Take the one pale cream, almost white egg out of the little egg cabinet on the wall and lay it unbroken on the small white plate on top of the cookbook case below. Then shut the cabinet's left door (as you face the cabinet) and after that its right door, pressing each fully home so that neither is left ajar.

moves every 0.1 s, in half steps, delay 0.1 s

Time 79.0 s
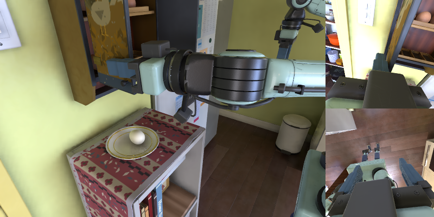C529 R624558453500600500560500580094e690531434 L479524345414508550550500587000e603534321

L545498570495504493500
L534496573494504492500
L521498575492504488500
L511500574492506488500
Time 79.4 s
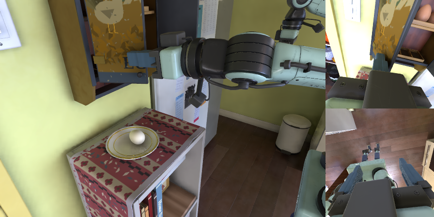C529 R624558453500600500560500580094e690531434 L485524356415512551552500586000e607534315

L499502572492506488500
L489502566494506489500
L482502559492504490500
L477500549494504492500
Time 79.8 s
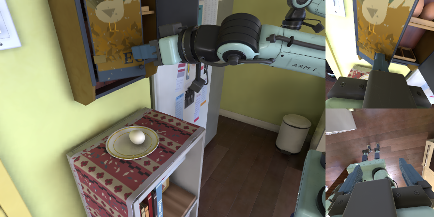C529 R624558453500600500560500580094e690531434 L485524369418521553555500584000e604533322

L477500544495502493500
L476502532
L476500527
L477500522
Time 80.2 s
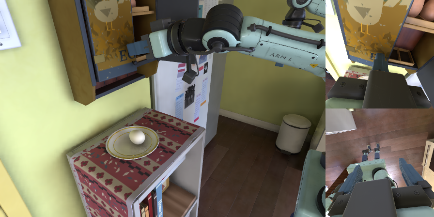C529 R624558453500600500560500580094e690531434 L481524376420525554555500583000e598534332

L480500519499502499500
L488500513
L493500507
hold
